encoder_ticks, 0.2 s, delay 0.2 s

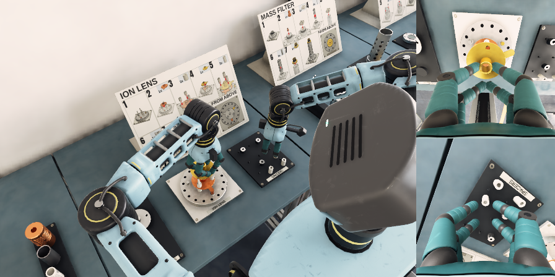R joints 103 59 -123 112 -92 67 107, 430 -255 52, 0 0 -100, -57 82 0, 23, tips 18 -20 131, 19 20 131, -19 20 131, -19 -20 131. L joints 85 17 -86 92 -94 93 -13, 447 1 135, -1 1 -100, 4 -100 -1, 16, tips 19 16 131, 19 -16 131, -19 -5 127, -19 8 127. Torso joints 729. Base. Camera 11 264 892, 54 -34 -77, -57 -82 -4
3225,2715,648,3326,1004,2816,3267,23,18,-20,131,19,20,131,-19,20,131,-19,-20,131,3018,2238,1064,3096,975,3102,1902,16,19,16,131,19,-16,131,-19,-5,127,-19,8,127,729,0,0,2048

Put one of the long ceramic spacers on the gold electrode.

3189,2698,639,3308,979,2782,3277,23,18,-20,131,19,19,131,-19,19,131,-19,-20,131,3016,2235,1059,3097,963,3098,1942,2,19,6,126,19,1,124,-19,1,124,-19,2,124,729,0,0,2048
